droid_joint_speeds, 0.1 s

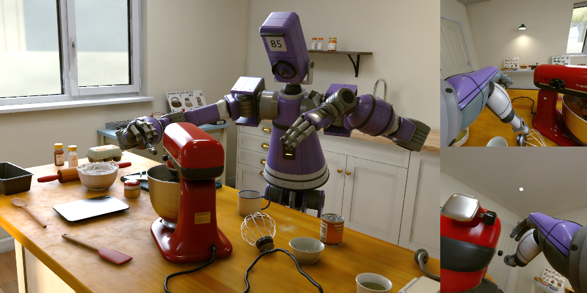R joints 83 52 -58 57 -1 50 94, 655 -263 287, 47 80 -36, 42 16 90, 44, tips 15 18 124, 24 77 125, 6 76 125, -10 40 66. L joints 94 58 -57 116 58 -56 71, 559 127 317, 32 -54 -78, -94 -7 -34, 96, tips 15 12 123, 21 -105 125, 4 -106 126, -12 -107 122. Torso joints 486. Base. Camera 1748 428 587, -89 -38 -23, -40 92 3

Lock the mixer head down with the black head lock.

[0.05, -0.13, -0.01, -0.14, -0.03, 0.01, -0.01, 0.55, 0.000, 0.000, 0.000, 0.000, 0.000, 0.000, 0.000, 0.000, 0.000, 0.000, 0.000, 0.000, 0.01, 0.00, 0.00, 0.02, -0.01, -0.02, 0.02, 0.00, 0.000, 0.000, 0.000, 0.000, 0.000, 0.000, 0.000, 0.000, 0.000, 0.000, 0.000, 0.000, 0.000, 0.000, 0.000, 0.00]
